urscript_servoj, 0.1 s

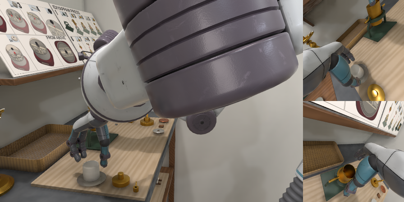R joints 48 6 -6 105 -28 -113 47, 729 -301 202, 1 -2 -100, 50 -86 2, 119, tips 21 -14 152, 30 130 154, 6 130 155. L joints 95 36 -102 107 41 -51 60, 677 -10 87, 0 0 -100, -87 50 0, 71, tips 22 -12 153, 30 -103 155, 5 -103 155. Torso joints 511. Base. Camera 476 667 433, 2 -97 -24, -100 -2 0
servoj([0.8349, 0.1065, -0.0983, 1.8399, -0.4828, -1.9664, 0.8283]) # right
rq_move(0) # right
set_thumb([0.021, -0.014, 0.152]) # right
set_index([0.030, 0.130, 0.154]) # right
set_middle([0.006, 0.130, 0.155]) # right
servoj([1.6630, 0.6250, -1.7853, 1.8643, 0.7072, -0.8935, 1.0515]) # left
rq_move(103) # left
set_thumb([0.022, -0.012, 0.153]) # left
set_index([0.030, -0.103, 0.155]) # left
set_middle([0.005, -0.103, 0.155]) # left
set_torso([0.511])
set_base([0.000, 0.000, 0.0000])

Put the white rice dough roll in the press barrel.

servoj([0.8331, 0.1065, -0.0981, 1.8402, -0.4826, -1.9657, 0.8286]) # right
set_middle([0.005, 0.130, 0.155]) # right
servoj([1.6375, 0.6175, -1.7952, 1.8418, 0.6748, -0.8701, 1.0578]) # left
rq_move(123) # left
set_thumb([0.022, -0.016, 0.153]) # left
set_index([0.030, -0.099, 0.155]) # left
set_middle([0.005, -0.098, 0.155]) # left
